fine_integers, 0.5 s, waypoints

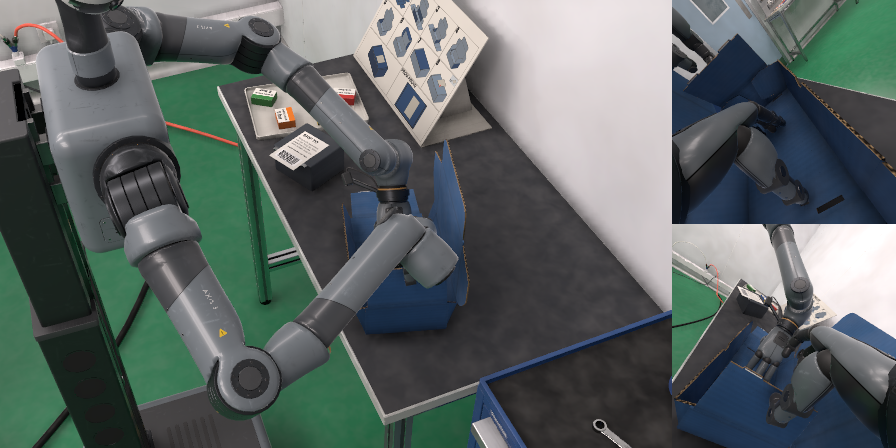R 499 -195 154, 9 26 -96, 31 91 27, 37, tips 17 10 114, 27 83 116, 6 44 75, -13 40 67. L 508 -85 17, 0 -3 -100, 27 96 -3, 96, tips 17 11 122, 29 -105 124, 6 -107 125, -18 -107 121. Base. Camera 51 -1138 1271, 22 67 -70, 94 -33 -2
49943,-19524,15411,4957,30274,4206,3717,1725,969,11414,2711,8302,11570,560,4370,7508,-1311,4033,6685,50830,-8470,1664,4219,31111,-470,9600,1707,1062,12177,2892,-10462,12397,560,-10701,12453,-1801,-10730,12139,0,0,0

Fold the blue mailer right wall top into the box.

50938,-16318,13944,4916,30105,4936,2978,1706,1551,11413,2611,7778,11492,560,4370,7208,-1311,4033,6385,50700,-8320,935,4292,31157,-454,9600,1806,761,12277,2888,-10626,12310,560,-10566,12497,-1745,-10638,12089,19,-4,11
